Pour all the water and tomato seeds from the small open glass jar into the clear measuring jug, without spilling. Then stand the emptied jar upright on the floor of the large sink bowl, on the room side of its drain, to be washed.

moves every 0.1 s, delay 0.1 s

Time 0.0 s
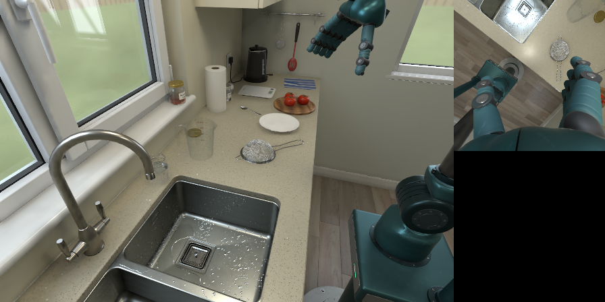C535 R569541412468595495465493593126t500424645i535574647m512574647r488574647l465574647

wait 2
R498502503501501499500
R494505508502502498500
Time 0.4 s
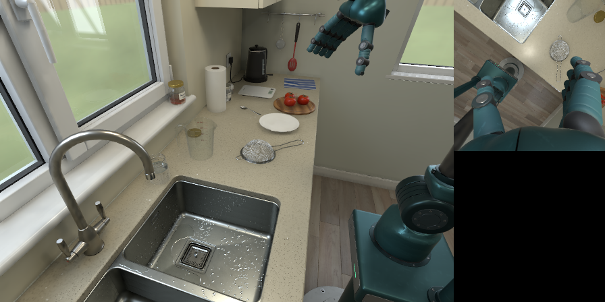C535 R569541412468595495465493593126t500424645i535574647m512574647r488574647l465574647

R489509513503504497500
R485512517505506496500
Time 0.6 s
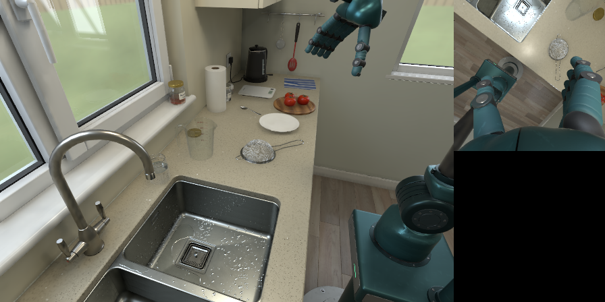C535 R568543414470595498466492594126t500424645i535574647m512574647r488574647l465574647

R481514521507507496500
R476517525508508496500
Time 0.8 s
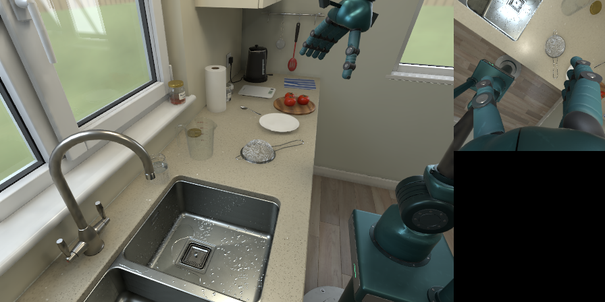C535 R565545418473596503470489595126t500424645i535574647m512574647r488574647l465574647

R470519527509508497500
R465521529510509499500
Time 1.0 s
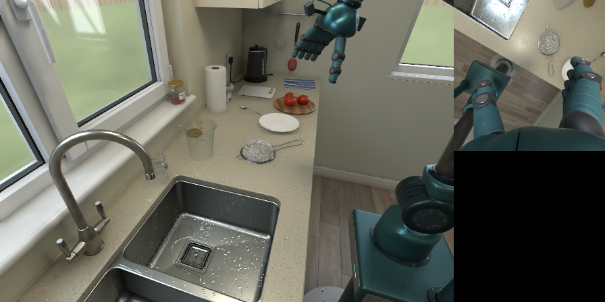C535 R559549423476597509476485596126t500424645i535574647m512574647r488574647l465574647

R458523529511509500500
R453524528511509502500
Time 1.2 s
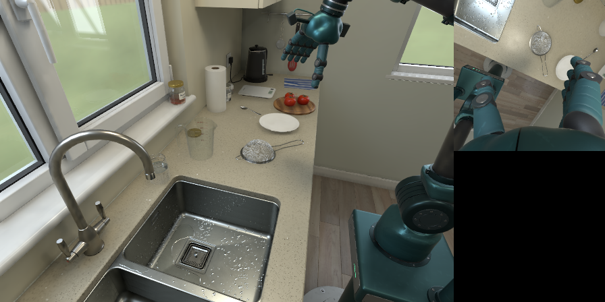C535 R552554430478596518482478596126t500424645i535574647m512574647r488574647l465574647

R446525525511509505500
R440527521510508508500
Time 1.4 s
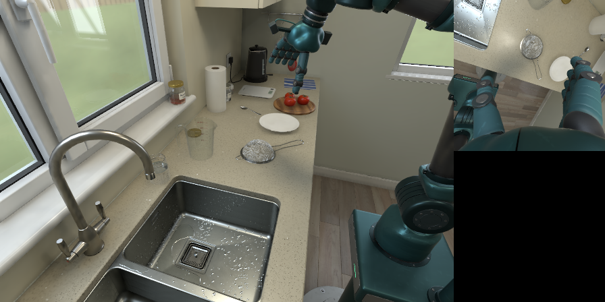C535 R542559436478594526488471595126t500424645i535574647m512574647r488574647l465574647

R436530516509507511500
R433532510507506513500
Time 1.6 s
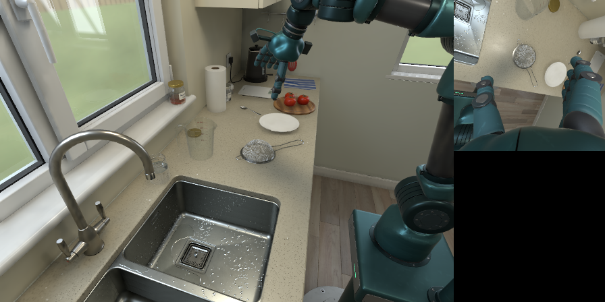C535 R526567441474590535497463593126t500424645i535574647m512574647r488574647l465574647

R432533502504504515500
R432534495501503517500
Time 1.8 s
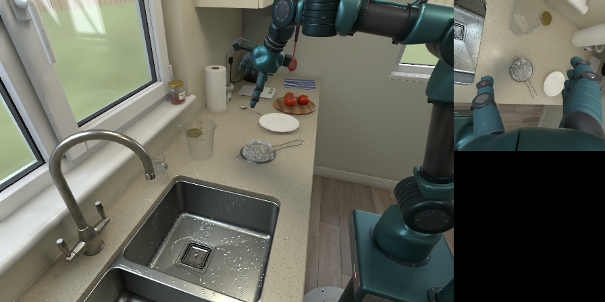C535 R515572442469587539502460592126t500424645i535574647m512574647r488574647l465574647

R433535489498503518500
R437535483495502518500
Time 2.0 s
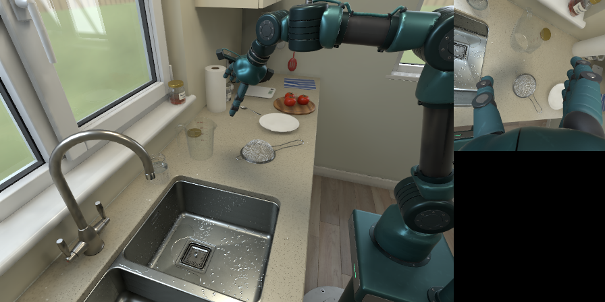C535 R501579440460583540509461591126t500424645i535574647m512574647r488574647l465574647

R441535477492501518500
R449532474490501517500
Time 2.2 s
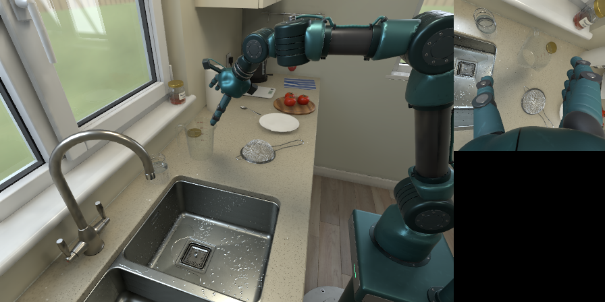C535 R488586437451579537515466593126t500424645i535574647m512574647r488574647l465574647

R454530472489501515500
R461527472489501514500
